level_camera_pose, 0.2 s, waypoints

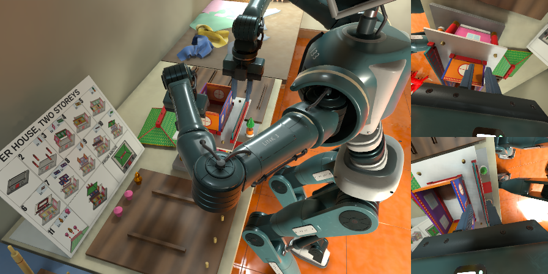R 106 543 818, 0 100 0, 95 0 -30, 30. L -39 575 739, 13 91 40, -95 0 30, 25. Base. Camera 749, 0 65 76, 100 0 0
R527636454500600500595500470030 L490644435513591540405500530025 B500500500

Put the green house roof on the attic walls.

R529633468500600500595500470030 L487633439511592537404500529025
